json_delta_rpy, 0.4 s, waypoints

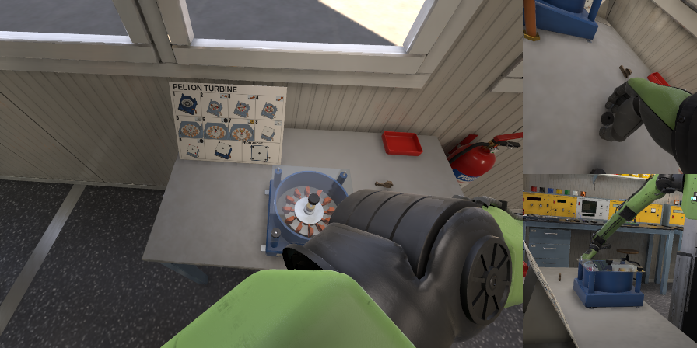R -36 -642 16, 0 0 -100, 99 -15 0, 40, tips 15 19 124, 24 74 125, 6 74 125, -10 40 66. Base. Head -37 57. Camera 105 -43 758, 43 -33 -84, -61 -80 0

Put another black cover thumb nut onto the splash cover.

{"arm": {"position": {"x": -0.1, "y": 0.0, "z": 0.6}, "rotation": {"roll": 0.2, "pitch": -0.1, "yaw": 0.1}, "grip": 0.27, "thumb": {"thumb_x": 0.1, "thumb_y": 6.5, "thumb_z": 0.0}, "index": {"index_x": 0.0, "index_y": -7.3, "index_z": 0.0}, "middle": {"middle_x": 0.0, "middle_y": -9.1, "middle_z": 0.0}, "ring": {"ring_x": 0.0, "ring_y": 0.1, "ring_z": -0.5}}, "base": {"forward": -0.2, "left": 0.0, "turn_left": 0.0}}
